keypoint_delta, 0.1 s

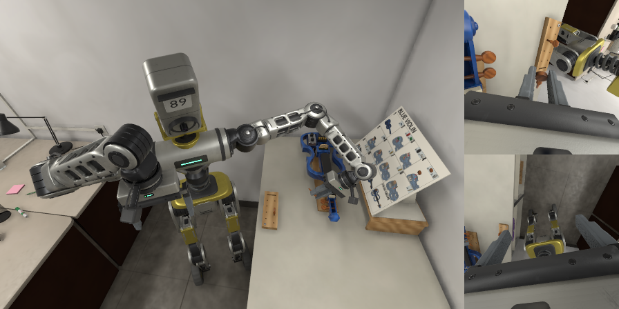R -194 436 296, 0 100 0, -97 0 -25, 110. L 276 769 591, -69 71 12, -70 -70 11, 20. Base. Camera 931, -6 66 75, 100 9 0

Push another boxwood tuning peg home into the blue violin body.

R500500500 L525501493525525489498493506 B500500500
